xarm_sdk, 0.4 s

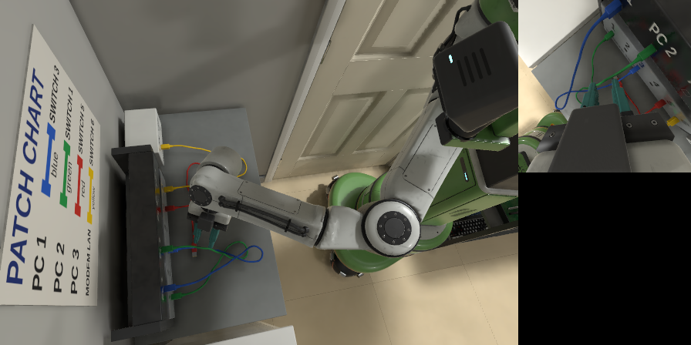R 829 302 150, 13 48 -87, 97 -25 0, 28. Base. Camera 779 457 919, -9 -41 -91, -99 -4 12
arm.set_servo_cartesian([828.8, 301.9, 149.8, 179.7, -30.0, 75.5])
arm.set_gripper_position(250)
base.move(0.0, 0.0, 0.0)

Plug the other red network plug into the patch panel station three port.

arm.set_servo_cartesian([867.6, 275.2, 64.6, 180.0, -29.9, 95.3])
base.move(-0.1, 0.0, 0.0)
